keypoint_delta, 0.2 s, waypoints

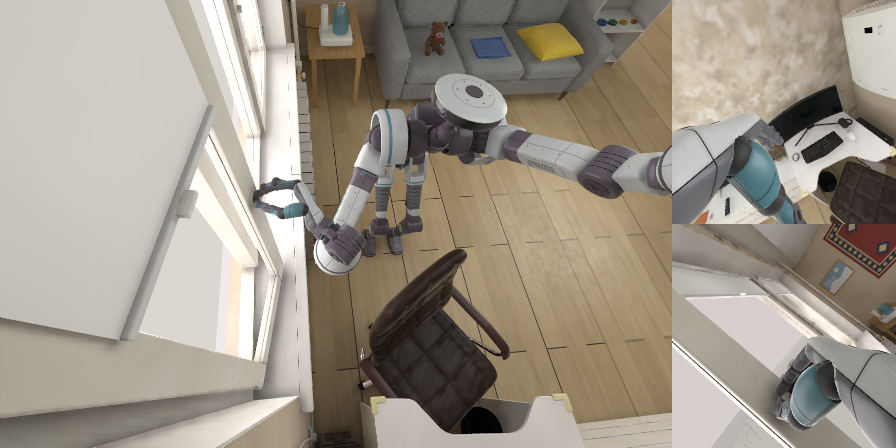R -172 707 425, -100 -1 1, 1 -17 98, 10, tips 21 40 153, 30 66 154, 6 74 154. L 697 535 171, 0 100 0, -9 0 100, 119, tips 21 14 152, 30 -130 154, 6 -130 154. Camera 2185, 3 90 44, 100 -3 0

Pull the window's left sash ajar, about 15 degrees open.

R523500494500499516501503497t505529489i499485493m501486494 L500500500
